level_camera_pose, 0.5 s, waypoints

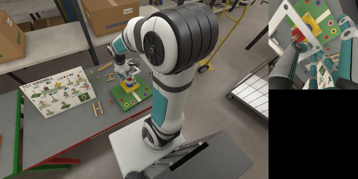R -65 596 511, 9 99 14, -84 15 -53, 15, tips 0 -17 148, 89 -29 145, 9 12 146, -8 12 147, -89 -29 145. Base. Camera 888, 0 83 55, 100 0 0
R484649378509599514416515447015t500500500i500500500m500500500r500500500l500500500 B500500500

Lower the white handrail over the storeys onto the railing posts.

R484674377508598518417516447000t500511494m501492497r500491497
